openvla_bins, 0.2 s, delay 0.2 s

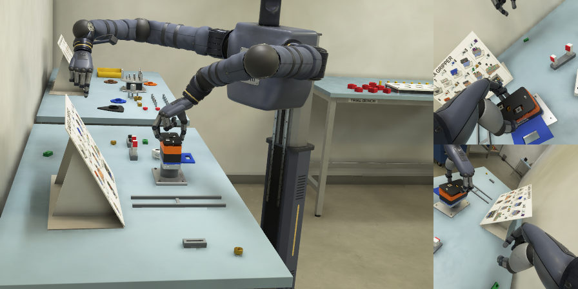R -437 -175 2027, -8 96 26, 18 27 -95, 10, tips 16 29 125, 15 65 125, 7 44 74, -10 40 66, -21 39 60. L -150 -25 1935, -7 96 27, 98 1 21, 51, tips 15 -10 124, 24 -76 125, 6 -76 126, -10 -43 56, -22 -42 51. Base. Camera 1490, 8 -96 -27

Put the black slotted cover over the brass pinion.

128 128 128 128 128 128 28 128 128 128 128 128 128 128 128 128 128 128 128 128 128 128 127 128 128 128 128 128 97 128 128 128 128 128 128 128 128 128 128 128 128 128 128 128 128 128 128
